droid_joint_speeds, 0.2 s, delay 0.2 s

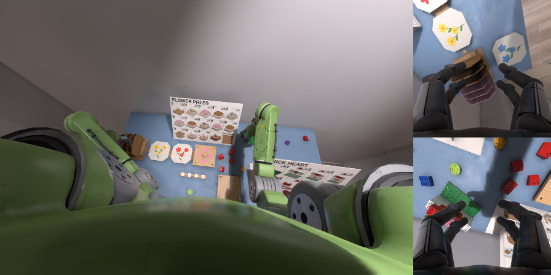R joints 2 -13 39 81 130 134 21, 454 -212 930, 1 -1 -100, -29 96 -1, 58, tips 18 -37 147, 18 37 147, -18 37 147, -18 -37 147. L joints 53 -28 64 75 58 -146 -21, 290 474 991, -1 0 -100, -89 45 0, 58, tips 19 37 146, 18 -37 147, -18 -37 147, -18 37 146. Torso joints 842. Base. Camera 92 8 1666, 41 4 -91, 11 -99 0

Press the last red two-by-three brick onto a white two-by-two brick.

[-0.42, 0.03, -0.60, 0.19, 0.40, -0.66, 1.90, 0.54, 0.000, 0.000, 0.000, 0.000, 0.000, 0.000, 0.000, 0.000, 0.000, 0.000, 0.000, 0.000, 0.00, 0.00, 0.00, 0.00, 0.00, 0.00, 0.00, 0.54, 0.000, 0.000, 0.000, 0.000, 0.000, 0.000, 0.000, 0.000, 0.000, 0.000, 0.000, 0.000, 0.000, 0.000, 0.000, 0.00]
